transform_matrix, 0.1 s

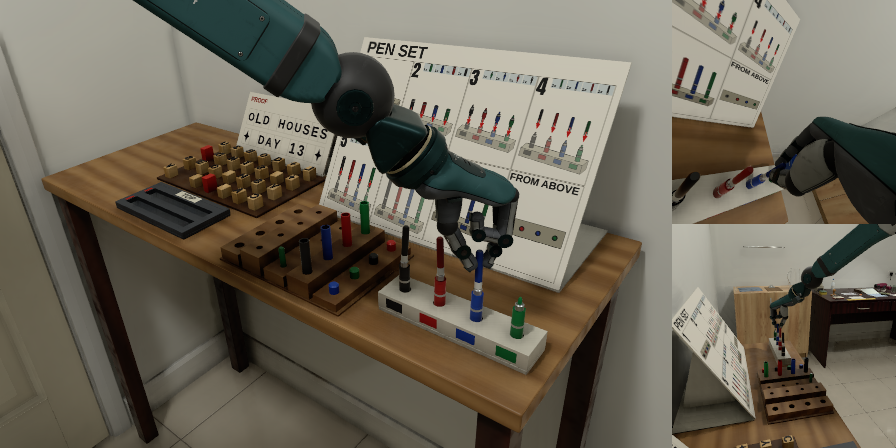R 692 -294 911, 7 -6 -100, 91 -41 9, 0, tips 16 38 123, 16 56 124, 7 45 63. Camera 322 -692 1257, 39 78 -48, 88 -48 -7
matrix: 0.410 0.910 0.066 0.692 0.912 -0.406 -0.062 -0.294 -0.029 0.086 -0.996 0.911; gripper: 0.000; thumb: 0.016 0.038 0.123; index: 0.016 0.056 0.124; middle: 0.007 0.045 0.063

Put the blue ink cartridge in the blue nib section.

matrix: 0.411 0.909 0.064 0.692 0.911 -0.407 -0.064 -0.294 -0.032 0.085 -0.996 0.911; thumb: 0.016 0.039 0.123; index: 0.016 0.055 0.124; middle: 0.007 0.044 0.064
